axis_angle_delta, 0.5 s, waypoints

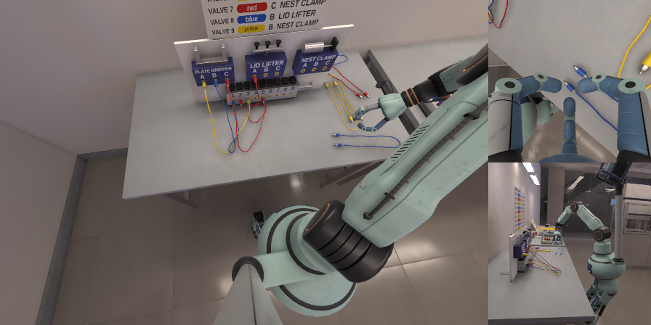R 355 -317 103, 10 59 -80, -17 -78 -60, 25, tips 0 -20 133, 18 10 132, -18 10 133. Base. Head -9 68. Camera 28 200 661, 37 -6 -93, -16 -99 0

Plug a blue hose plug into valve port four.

position: -0.8 -1.3 -3.6; rotation: 0.16 -0.16 0.97 6.3; gripper: 2.5; thumb: 0.0 0.0 0.0; index: 0.0 0.0 0.0; middle: 0.0 0.0 0.0
base: 0.0 0.0 0.0
